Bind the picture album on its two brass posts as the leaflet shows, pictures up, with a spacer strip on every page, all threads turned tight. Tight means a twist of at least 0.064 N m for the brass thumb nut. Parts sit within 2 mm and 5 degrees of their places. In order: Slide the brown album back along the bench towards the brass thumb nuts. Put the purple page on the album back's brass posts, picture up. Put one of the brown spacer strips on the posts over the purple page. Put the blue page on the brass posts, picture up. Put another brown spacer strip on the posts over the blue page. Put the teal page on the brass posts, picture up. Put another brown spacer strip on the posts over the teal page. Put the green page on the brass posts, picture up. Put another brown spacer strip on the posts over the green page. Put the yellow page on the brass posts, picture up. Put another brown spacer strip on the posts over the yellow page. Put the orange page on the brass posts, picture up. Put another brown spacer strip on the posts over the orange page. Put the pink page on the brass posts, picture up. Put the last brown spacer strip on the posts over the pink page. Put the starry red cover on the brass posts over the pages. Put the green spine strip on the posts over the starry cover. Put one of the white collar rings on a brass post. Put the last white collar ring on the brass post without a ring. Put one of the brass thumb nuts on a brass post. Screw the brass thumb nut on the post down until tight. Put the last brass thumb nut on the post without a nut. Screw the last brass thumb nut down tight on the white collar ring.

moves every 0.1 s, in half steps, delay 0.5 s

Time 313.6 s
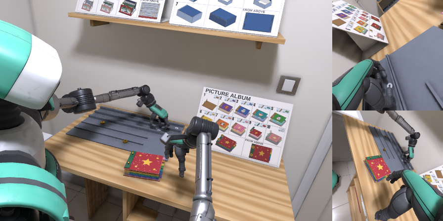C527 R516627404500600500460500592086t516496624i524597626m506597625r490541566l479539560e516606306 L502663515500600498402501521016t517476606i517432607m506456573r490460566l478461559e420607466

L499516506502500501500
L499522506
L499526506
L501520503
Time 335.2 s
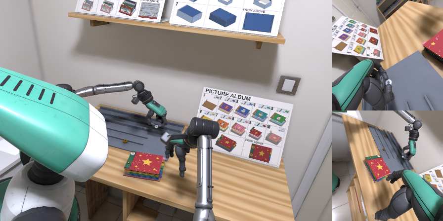C527 R516627404500600500461500592086t515496624i524597626m506597625r490541566l479539560e521625315 L496648490499600501402499520004t518468607i518441608m506456564r490457557l478459551e396608475

L485494482
hold
L500498500
hold
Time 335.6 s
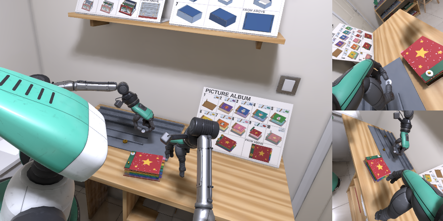C527 R516627404500600500460500592086t515496624i524597626m506597625r490541566l479539560e520625315 L482645473499600501402499520004t518468607i518441608m506456564r490457557l478459551e379596463

hold
hold
R500500500 L500500500t499490495m500499499r500499499
R500502500
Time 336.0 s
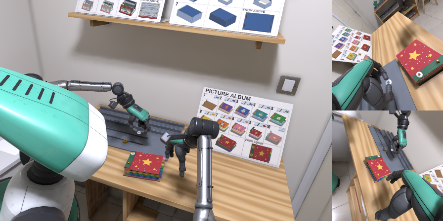C527 R516627404500600500461500592086t516496624i524597626m506597625r490541566l479539560e521625315 L480644469500600501402499520004t518468607i518441608m506456564r490457557l478459551e375594459

Re496496495 L500502500e501492503
Re492490493 Le500486504
Re491486492 Le499480506
R498504499e489488491 Le501478507
Re487484490 L500502500e500474509
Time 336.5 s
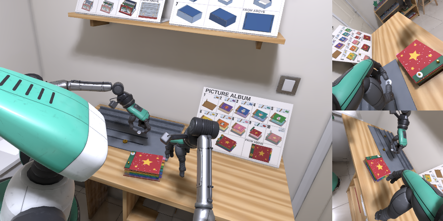C527 R516627404500600500461500592086t515496624i524597626m506597625r490541566l479539560e521625315 L480644469500600500402500520005t517468607i518441608m506455563r490457556l478459551e375594459

Re485482489 Le501472510
Re484478488 L500502500e503470511
Re484476488 Le503468511
Re482474487 L500502500e503466511
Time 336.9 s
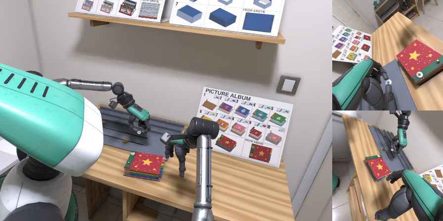C527 R516627404500600500461500592086t516496624i524597626m506597625r490541566l479539560e519623314 L480644469500600500402500520005t517467607i518441608m506455563r490457556l478459551e375592460

Re481474489 Le503466511
Re481472489 Le505468512
R498502499e481474489 L498502499e505470512
Re480474491 Le505470512
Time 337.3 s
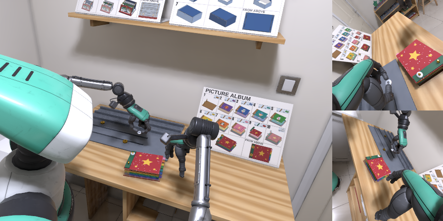C527 R516627404500600500461500592086t515496624i524597626m506597625r490541566l479539560e516619311 L480644469500600500402500520005t517467607i518441608m506455563r490457556l478459551e375586462

Re480470491 Le506470510
Re482470492 L500500500502500501500e507470511
Re483472493 Le507472508
R501500498e483474493 Le505476507
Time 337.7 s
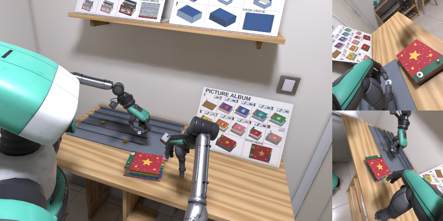C527 R516627404500600500461500592086t515496624i524597626m506597625r490541566l479539560e512613309 L480645469500600500402500520005t517467607i518441608m506455563r490457556l478459551e375579465

R499500497e482472495 Le505476507
R498498499e481470496 L498498499i502511494e505474507
Re483468497 L498498499e508474507
Re485472498 Le508476507
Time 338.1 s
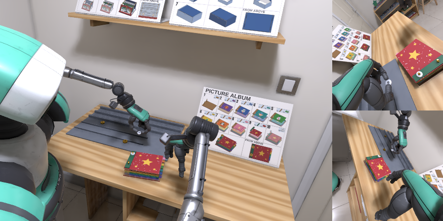C527 R516627404500600500461500592086t516496624i524597626m506597625r490541566l479539560e508607308 L480645469499600500402499520005t517467607i518441608m506455563r490457556l478459551e377573467

R500500500e488478498 Le507482504
R500498500e491482500 Le505486503
Re494488499 L500498500e503490502
Re496490500 Le502490501
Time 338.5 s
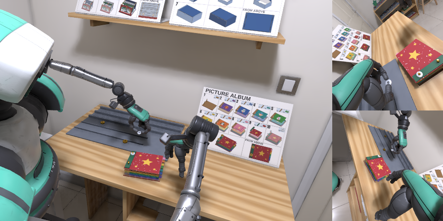C527 R516627404500600500461500592086t516496624i524597626m506597625r490541566l479539560e505601307 L480644469499600500402499520005t517467607i518441608m506455563r490457556l478459551e378568469

hold
R501496498 L500496500
hold
R500496500
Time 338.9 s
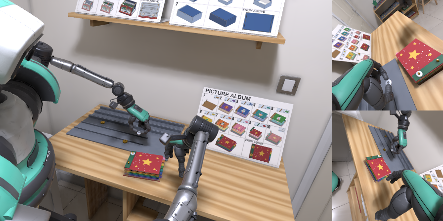C527 R516627404500600500461500592086t516496624i524597626m506597625r490541566l479539560e502595306 L480645469500600500402500520005t517467607i518441608m506455563r490457556l478459551e380563470

hold
hold
R501498498 L503498499
R505498496 L507498499500502500500 B499499503
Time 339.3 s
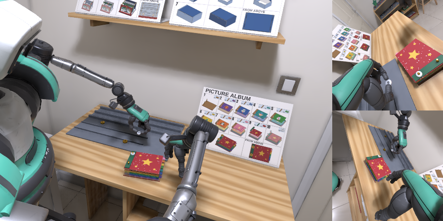C527 R516627404500600500461500592086t516496624i524597626m506597625r490541566l479539560e501594306 L479645469500600500402500520005t517467607i518441608m506455563r490457556l478459551e380562470

R508498493500504500500 L515498497500504500500 B498498507
R510498490500506500500 L522498494500506500500 B498497511
R515498486500506500500 L527498492500506500500 B498496514
R518498485500506500500 L533498494500506500500 B497495517
R519498483500508500500 L538498494500508500500 B496495519
R520498481500508500500 L539498492501508498500 B496494521
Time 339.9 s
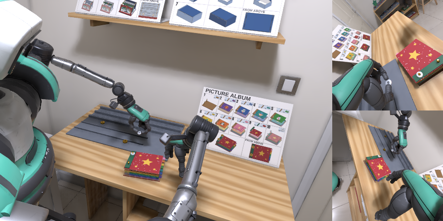C527 R517627404500600500461500592086t515496624i524597626m506597625r490541566l479539560e501594306 L480644469500600500402500520005t517467607i518441608m506455563r490457556l478459551e380563470

R522498482500508500500 L542498491501508498500 B496494522
R522498481500508500500 L543498490500508500500 B495494522
R522500481500508500500 L542500491500508500500 B495494521
R519500483500508500500 L539500492500508500500 B496494521
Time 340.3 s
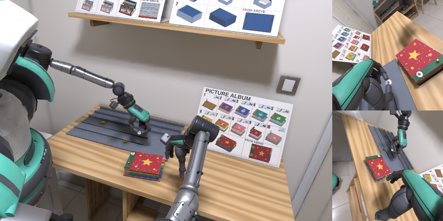C527 R517627404500600500461500592086t515496624i524597626m506597625r490541566l479539560e503594306 L480644469500600500402500521005t517468607i518441608m506455563r490457556l478459551e379567469

R518498485500508500500 L536498493500508500500 B497495519
R516498488500506500500 L531498494500506500500 B497496516
R514500492500504500500 L524498498503504499500 B497496513
R509500492500504500500 L517500498503504499500 B498497509
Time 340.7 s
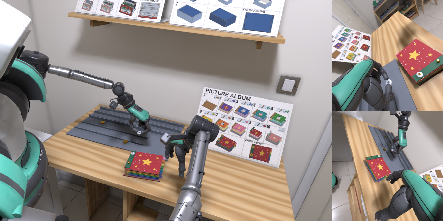C527 R517627404500600500461500592086t516496624i524597626m506597625r490541566l479539560e505594305 L480644469500600500402500520005t517468607i518441608m506455563r490457556l478459551e377573466

R506498494 L509498496500502500500 B499499505
hold
hold
hold
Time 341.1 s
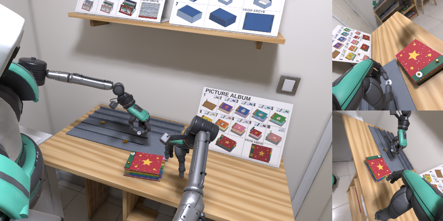C527 R516627404500600500461500592086t516496624i524597626m506597625r490541566l479539560e507595305 L480644469500600500402500520005t517468607i518441608m506455563r490457556l478459551e376578462

L500500500
hold
hold
hold
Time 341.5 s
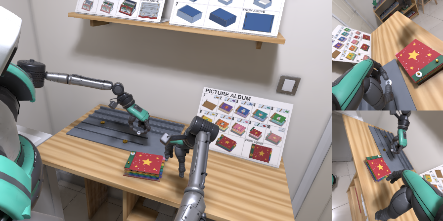C527 R516627404500600500461500592086t516496624i524597626m506597625r490541566l479539560e507595304 L479644469500600501402500520005t517467607i518441608m506455563r490457556l478459551e376579461

L498504483
L495510460500498500500
L490520432499494502500
L488528408496494502500
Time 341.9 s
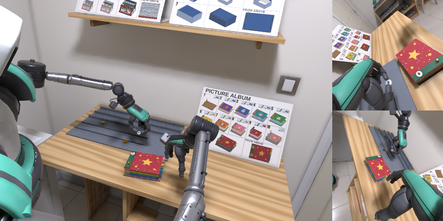C527 R516627404500600500461500592086t516496624i524597626m506597625r490541566l479539560e507595304 L480644469500600501402500520005t517467607i518441608m506455563r490457556l478459551e376580461

L488530395496494502500
L489530397497494501500
L490522421497496501500
L493514448497496501500
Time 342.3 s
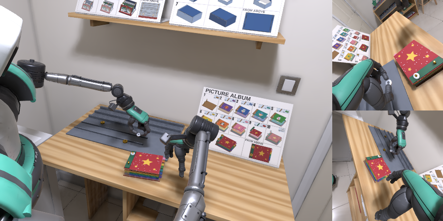C527 R516627404500600500461500592086t515496624i524597626m506597625r490541566l479539560e507595304 L479645465500600500402500520005t517467607i518441608m506455563r490457556l478459551e375579461

L497508473
hold
hold
hold
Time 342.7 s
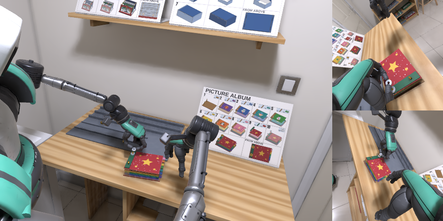C527 R516627404500600500461500592086t516496624i524597626m506597625r490541566l479539560e507595304 L476652444498600498401498515005t517467607i518441608m506455563r490457556l478459551e373580460

hold
L496498495496500500500
L492500491491500500500
L489504487488500500500
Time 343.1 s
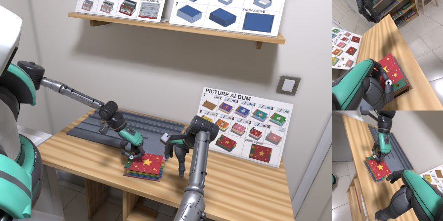C527 R516627404500600500461500592086t516496624i524597626m506597625r490541566l479539560e507595304 L475654437498600497401498513005t517467607i518441608m506455563r490457556l478459551e374581460

L487508486488502500500
L491508492493500501500
L495506497497500501500
hold
hold
